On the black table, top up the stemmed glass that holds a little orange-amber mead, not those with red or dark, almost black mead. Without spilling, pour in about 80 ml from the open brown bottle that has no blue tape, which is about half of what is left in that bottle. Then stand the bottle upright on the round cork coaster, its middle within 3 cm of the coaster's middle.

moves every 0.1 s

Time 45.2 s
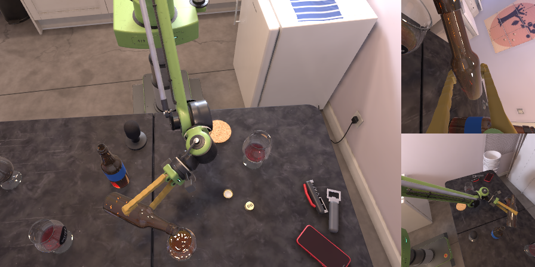C559 R456709311431530435460408501062e472601458

R516498524491500483500
R519496529492501483500
R523495535492501483500
R526495539492501484500
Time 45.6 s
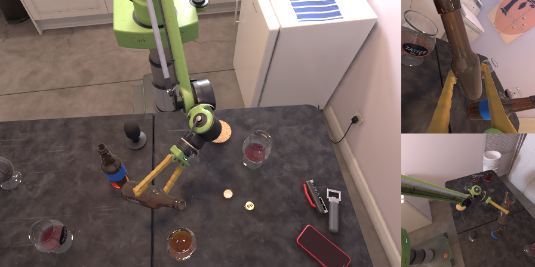C559 R465708324439538431438423512062e473591467

R528495541492501485500
R529496542492501485500
R530496544493501485500
R531496545493501486500
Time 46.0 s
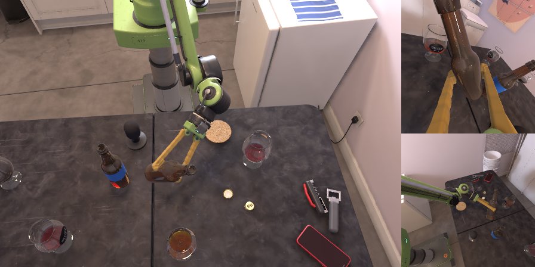C559 R476707340446543427424438520062e475582479

R532497545493501487500
R532498545493501487500
R532498546493501487500
R532499546493500487500
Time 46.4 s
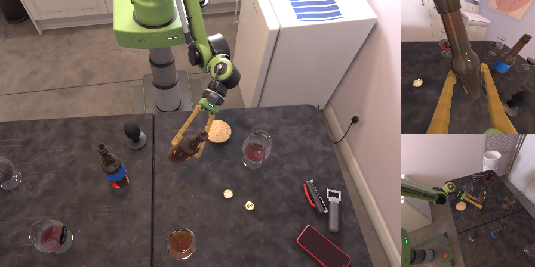C559 R491707362455545422412460528062e478576491

R532500546494500488500
R532500545494501488500
R532501545493501488500
R530503543493501488500
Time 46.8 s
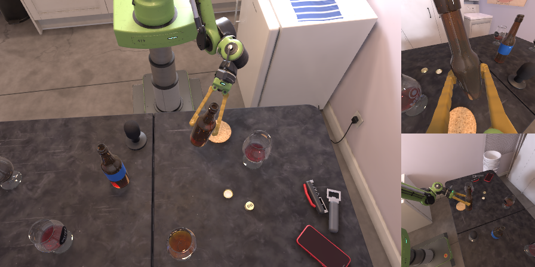C559 R504708381463544418407480531062e482572500

R527504538494501488500
R524505533495501490500
R519505526496501492500
R514505520497501494500
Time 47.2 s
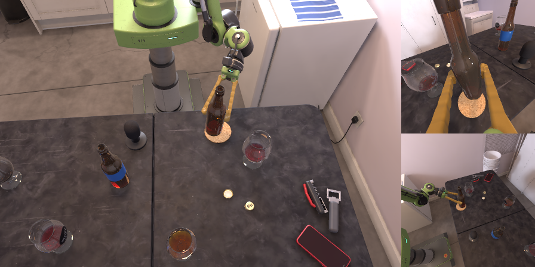C559 R514710394468543415406496534061e487572505

R509504513498501496500
R506503508498500497500
R503501504
hold
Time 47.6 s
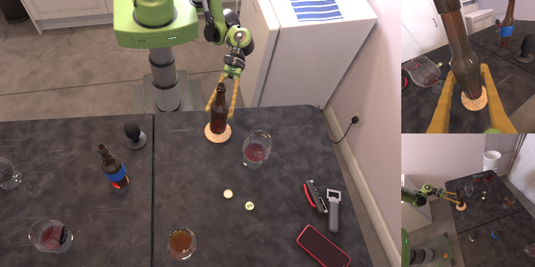C559 R516712397470542415406500534061e490573505

hold
hold
hold
R500503501
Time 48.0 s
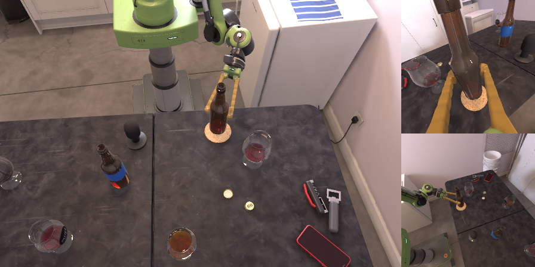C559 R516712397469542415406500534061e490573505

R500507501
R500511500
R500511501
R500509501
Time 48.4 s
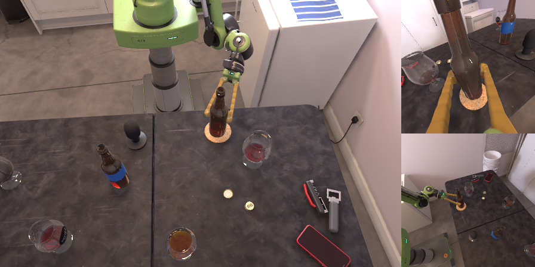C559 R516717396470542414406500534061e493576501

R500505501
R500502501
hold
R500500502
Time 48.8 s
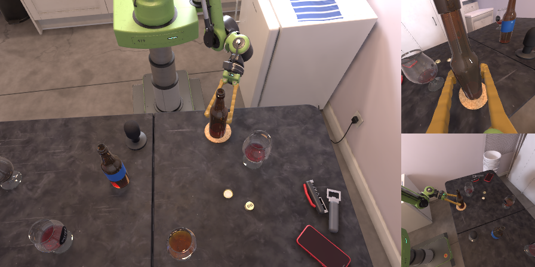C559 R516718396469542414406500534061e494578499

hold
hold
R500500501501500500535
hold
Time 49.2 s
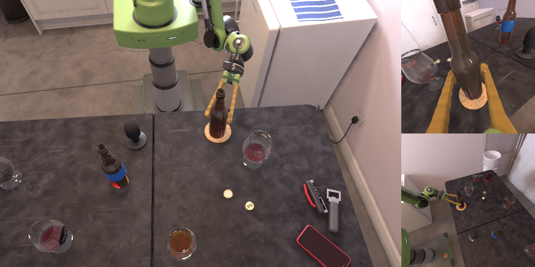C559 R516719396469542415406500534065e494578499

hold
hold
hold
hold
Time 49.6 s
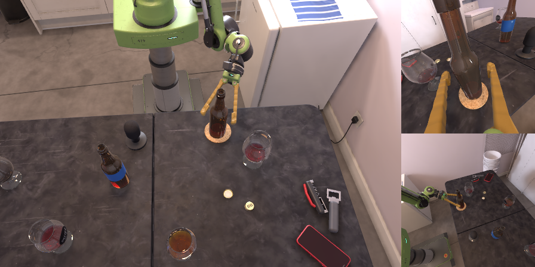C559 R515719396469542415406500534096e494578499

hold
hold
R501498504
R503496509
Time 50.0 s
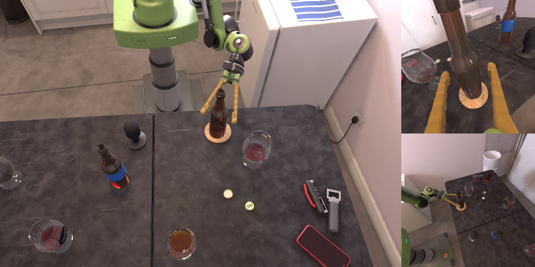C559 R516718397469543415406500534096e494577500

R505491516
R509485525
R512478533
R514473538
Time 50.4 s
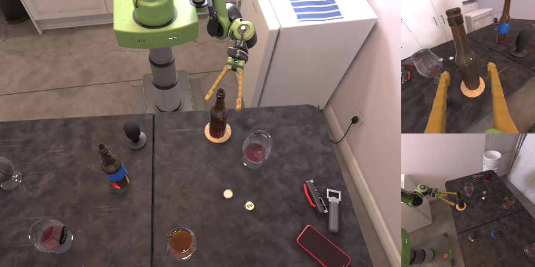C559 R520711408469543415406500534096e492573509

R513472538
R512474534
R510480527
R506487518499500500500
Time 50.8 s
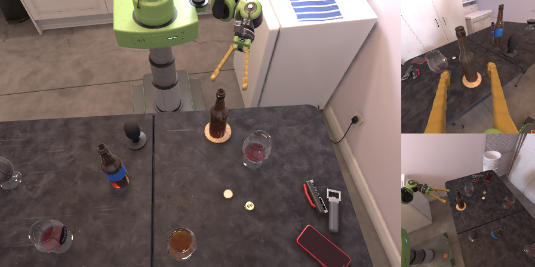C559 R524701422469543415406500534096e486566522

R504493510
hold
hold
hold
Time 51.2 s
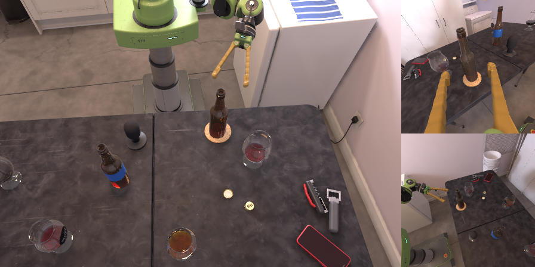C559 R525700423469542415406500534096e485565524

hold
hold
hold
hold
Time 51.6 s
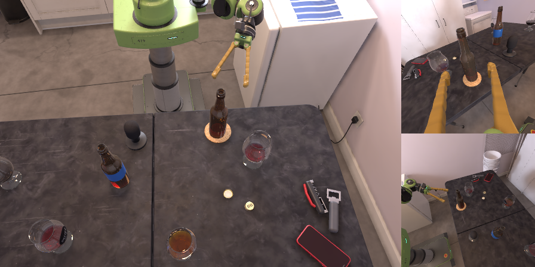C559 R525701423469542415406500534096e485565524

hold
hold
hold
hold
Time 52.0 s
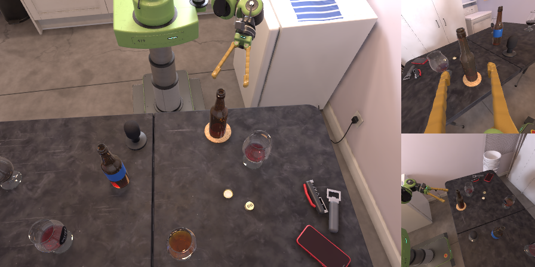C559 R525701423469542415406500534096e485565524

hold
hold
hold
hold
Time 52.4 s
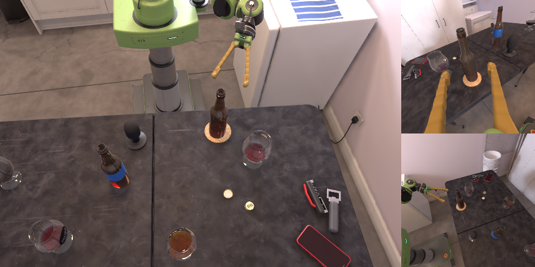C559 R525701423469542415406500534096e485565524

done
